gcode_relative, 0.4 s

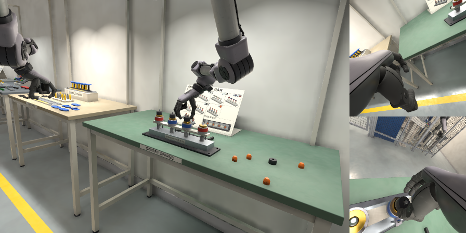R 427 -384 1006, 0 -1 -100, 24 97 -1, 41, tips 15 15 125, 23 70 125, 5 71 125, -12 41 60, -27 39 54. L 627 248 1066, 0 0 -100, -74 68 0, 26, tips 16 -18 109, 23 -75 110, 5 -43 74, -11 -40 66, -27 -38 59. Base. Camera -463 45 1235, 90 -38 -23, -38 -93 5

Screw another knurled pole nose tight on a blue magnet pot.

T1 G91 G1 X-1.6 Y1.0 Z0.2 A0.0 B0.0 C0.0 S24.0
T1 M100 (thumb) -0.3 6.7 -0.7
T2 G91 G1 X0.0 Y0.0 Z0.0 A0.0 B0.0 C0.0 S26.3
